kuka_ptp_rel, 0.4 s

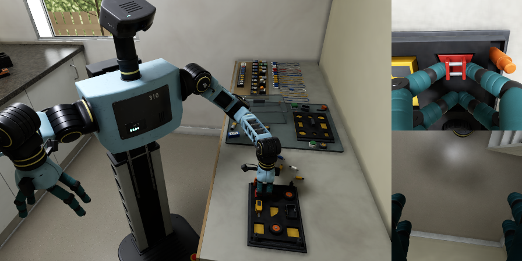R joints 146 84 -113 124 114 -113 -11, 328 -334 389, 0 0 -100, 57 82 0, 112, tips 19 -66 131, 19 66 131, -19 66 131, -19 -66 131. L joints -5 46 -8 114 -136 96 157, 371 331 36, 1 0 -100, -70 72 0, 16, tips 19 15 131, 19 -17 131, -19 -4 127, -19 7 128. Torso joints 751. Base. Camera 874 -287 881, -69 44 -58, 57 82 -5

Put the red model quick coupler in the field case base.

L: GRIP(23.5)
L: SET_thumb({thumb_x 0.0, thumb_y 17.9, thumb_z 5.3})
L: SET_index({index_x 0.0, index_y -26.1, index_z 9.7})
L: SET_middle({middle_x 0.0, middle_y -12.4, middle_z 4.2})
L: SET_ring({ring_x 0.0, ring_y 13.6, ring_z 4.2})
